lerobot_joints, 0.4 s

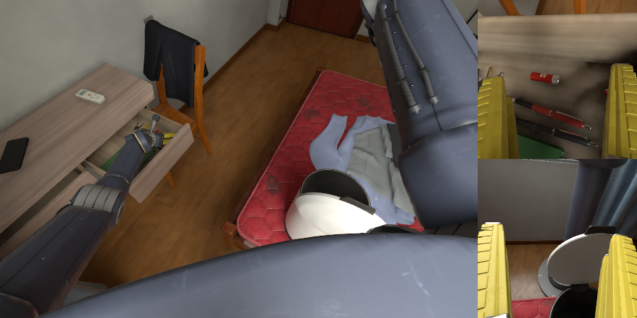R joints 97 19 120 104 -19 123 -95, 183 -491 439, -60 76 -23, 79 62 -1, 110. L joints 42 5 -29 31 -145 24 -41, 841 168 41, 73 -23 -64, -44 -88 -19, 110. Camera 88 -18 848, 53 -14 -84, -26 -97 0
{"right_j1.pos": 96.9, "right_j2.pos": 18.9, "right_j3.pos": 120.1, "right_j4.pos": 104.1, "right_j5.pos": -18.6, "right_j6.pos": 122.6, "right_j7.pos": -95.1, "right_grip.pos": 100, "left_j1.pos": 42.3, "left_j2.pos": 5.3, "left_j3.pos": -28.7, "left_j4.pos": 30.6, "left_j5.pos": -145.2, "left_j6.pos": 23.6, "left_j7.pos": -40.6, "left_grip.pos": 100}

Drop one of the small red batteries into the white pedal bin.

{"right_j1.pos": 96.9, "right_j2.pos": 18.9, "right_j3.pos": 120.1, "right_j4.pos": 104.1, "right_j5.pos": -18.7, "right_j6.pos": 122.7, "right_j7.pos": -95.0, "right_grip.pos": 100, "left_j1.pos": 40.5, "left_j2.pos": 8.6, "left_j3.pos": -32.4, "left_j4.pos": 37.1, "left_j5.pos": -144.0, "left_j6.pos": 30.3, "left_j7.pos": -44.7, "left_grip.pos": 100}
